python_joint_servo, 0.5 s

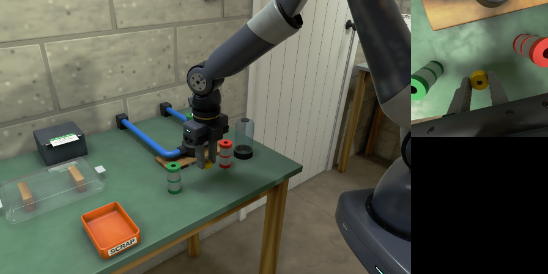R joints 39 42 88 0 50 -159, 419 -288 863, 0 0 -100, -86 -50 0, 28. Torso joints 483. Base. Camera 555 407 1305, -17 -87 -47, -98 19 -1
arm.servo_j([0.674, 0.739, 1.536, -0.005, 0.867, -2.770])
arm.gripper.move(0.028)
torso.move(0.483)
base.move(0.000, 0.000, 0.000)

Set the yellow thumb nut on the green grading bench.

arm.servo_j([0.672, 0.783, 1.552, -0.003, 0.806, -2.769])
arm.gripper.move(0.001)
